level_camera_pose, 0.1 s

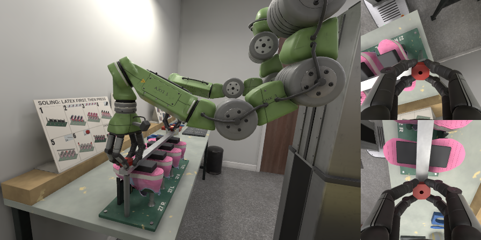R -34 218 913, 0 100 0, -99 0 16, 10, tips 19 -11 146, 18 15 146, -18 17 146, -18 -14 146. L -150 221 464, 0 100 0, -59 0 -80, 12, tips 18 13 145, 18 -14 146, -18 -16 145, -18 14 146. Base. Camera 1219, 1 18 98, 100 -5 0
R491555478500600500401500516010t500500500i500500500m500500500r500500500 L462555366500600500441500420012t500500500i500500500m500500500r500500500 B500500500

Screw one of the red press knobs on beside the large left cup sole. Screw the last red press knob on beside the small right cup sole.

R491555478499600500421500561000t498519490i502471485m502470485r503530484 L462555366500600500409500458000t499481490i502530484m502529484r502471485
